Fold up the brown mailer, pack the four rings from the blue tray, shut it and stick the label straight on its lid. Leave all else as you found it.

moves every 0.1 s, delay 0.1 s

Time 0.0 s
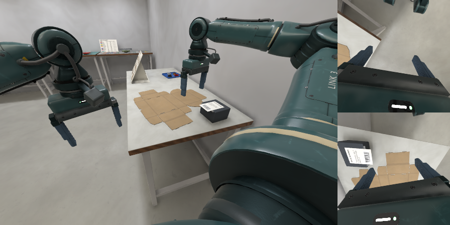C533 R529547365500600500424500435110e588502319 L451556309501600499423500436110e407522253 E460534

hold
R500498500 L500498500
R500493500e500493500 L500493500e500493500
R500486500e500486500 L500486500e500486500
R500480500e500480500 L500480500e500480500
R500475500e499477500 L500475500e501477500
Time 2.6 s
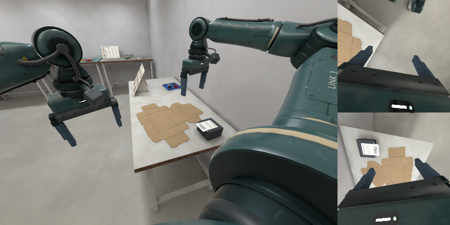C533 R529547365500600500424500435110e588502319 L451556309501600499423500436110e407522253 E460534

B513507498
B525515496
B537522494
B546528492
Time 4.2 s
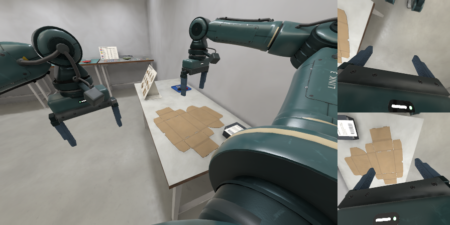C533 R529546365500600500424500435110e588502319 L451556309501600499423500436110e407522253 E460534

hold
hold
B500500499
B502502495
B506505489
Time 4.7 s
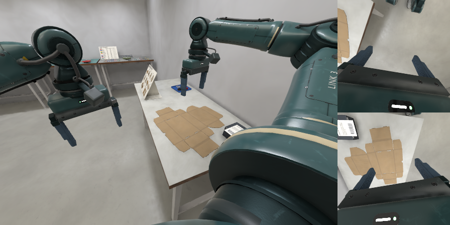C533 R529546365500600500424500435110e588502319 L451556309501600499423500436110e407522253 E460534

B510508482
B513510476
B516513469
B519516463
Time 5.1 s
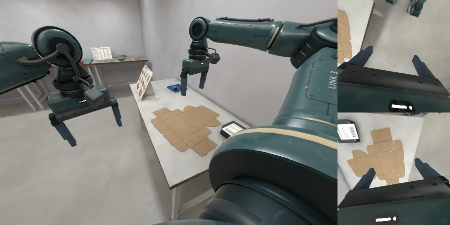C533 R529546365500600500424500435110e588502320 L451556309501600499423500436110e407522251 E460534

B523519457
B526521451
B529522445
B532524440
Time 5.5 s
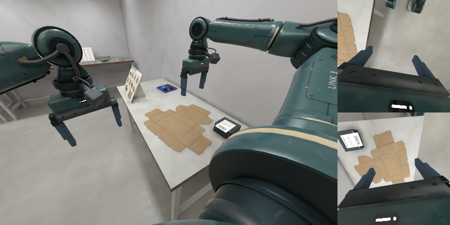C533 R529546365500600500424500435110e588502320 L451556309501600499423500436110e408522251 E460534

B535526435
B537528430
B540530426
B542531423
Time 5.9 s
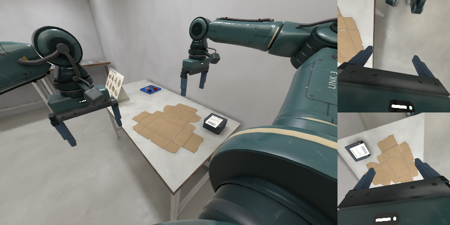C533 R529546365500600500424500435110e588502321 L451556309501600499423500436110e409522250 E460534

B543532420
B545533417
B546534415
B547534413
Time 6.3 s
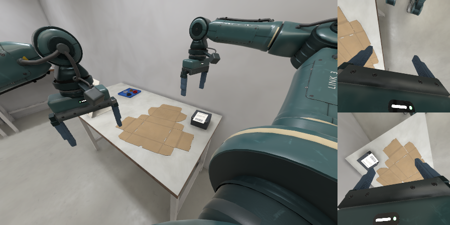C533 R529546365500600500424500435110e588502321 L451556309501600499423500436110e409522249 E460534

B548534412
B549535411
B548535411
B548535411
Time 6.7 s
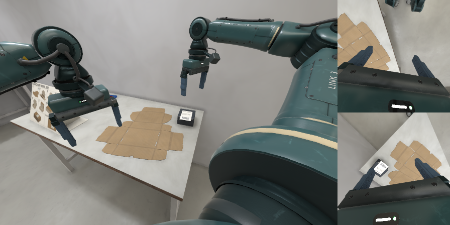C533 R529546365500600500424500435110e588502321 L451556309501600499423500436110e409522249 E460534

B547535412
B547534414
B546533416
B545533418
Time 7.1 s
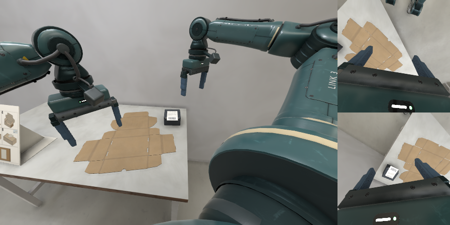C533 R529546365500600500424500435110e588502321 L451556309501600499423500436110e409522249 E460534

B543532420
B541530424
B539529428
B536528432
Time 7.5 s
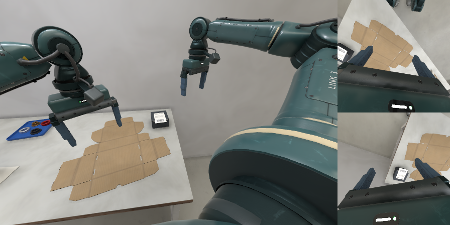C533 R529546365500600500424500435110e588502321 L451556309501600499423500436110e409522250 E460534

B533526436
B531524441
B528522447
B525519453
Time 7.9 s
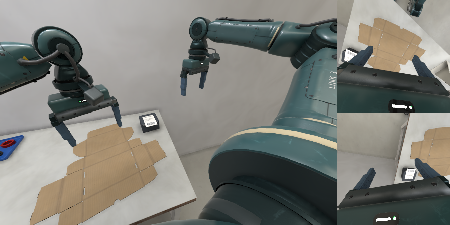C533 R529546365500600500424500435110e588502319 L451556309501600499423500436110e407522253 E460534

B522517458
B519515464
B515513471
B512510478
